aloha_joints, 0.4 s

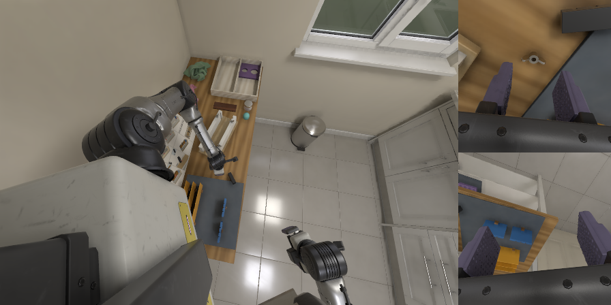R joints 49 39 -77 125 57 -96 81, 357 -130 1190, 0 0 -100, 0 -100 0, 94. L joints 25 54 -97 103 24 -49 -114, 205 294 916, 2 -2 -100, -21 -98 1, 50. Torso joints 765. Base. Head 70 69. Camera 179 52 1808, 12 34 -93, 94 -34 0
[0.429, 0.948, -1.689, 1.801, 0.418, -0.857, -1.986, 0.53, 0.854, 0.682, -1.338, 2.190, 0.987, -1.681, 1.408, 1.00, 0.765, 0.000, 0.000, 0.000, 1.223, 1.201]

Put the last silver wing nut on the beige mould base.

[0.431, 0.916, -1.694, 1.750, 0.448, -0.857, -1.998, 0.53, 0.854, 0.682, -1.337, 2.189, 0.987, -1.680, 1.408, 1.00, 0.765, 0.000, 0.000, 0.000, 1.223, 1.201]
